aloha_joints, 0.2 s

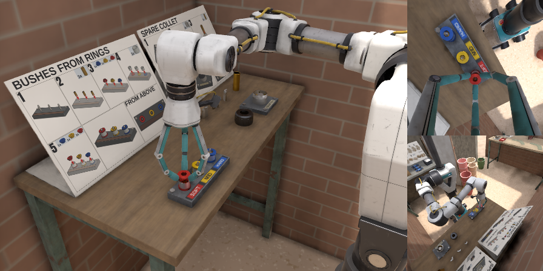R joints 94 10 -83 117 92 -97 -19, 430 128 61, 0 1 -100, -57 82 1, 26, tips 0 -19 199, 17 10 200, -16 10 200. Torso joints 284. Base. Camera 15 610 573, 50 -68 -54, -80 -60 0
[1.649, 0.176, -1.443, 2.034, 1.612, -1.686, -0.324, 0.15, 0.000, -0.019, 0.199, 0.017, 0.010, 0.200, -0.016, 0.010, 0.200, 0.284, 0.000, 0.000, 0.000]

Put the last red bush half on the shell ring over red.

[1.647, 0.176, -1.446, 2.032, 1.608, -1.684, -0.326, 0.07, 0.000, -0.014, 0.198, 0.011, 0.005, 0.198, -0.010, 0.007, 0.198, 0.283, 0.000, 0.000, 0.000]
